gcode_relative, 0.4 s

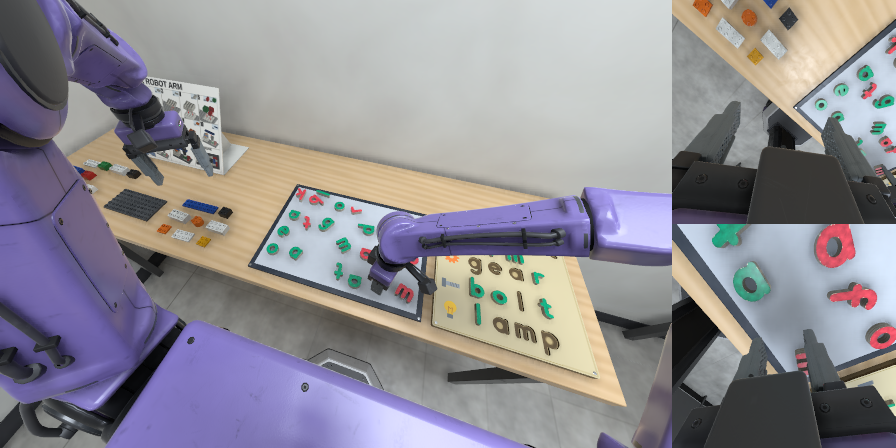R 363 -23 54, 0 -1 -100, 95 -31 0, 44. L 380 460 269, 0 1 -100, 56 -83 0, 94. Base. Camera 120 23 603, 56 18 -81, 31 -95 0

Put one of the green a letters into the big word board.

T1 G91 G1 X-3.5 Y42.2 Z-13.8 A0.2 B-0.1 C12.6 S43.7
